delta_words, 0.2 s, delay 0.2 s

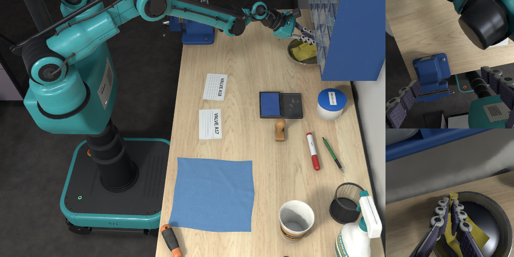R 357 1065 1172, 85 53 -6, -31 39 -87, 5. L -29 893 1245, 0 100 0, -8 0 -100, 116. Camera 1134, -7 80 60, 100 9 0

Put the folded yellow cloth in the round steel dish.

R right 9 down 8 away 6 tipnear 16 ccw 11 tipleft 3 close 5 L right 0 tipaway 0
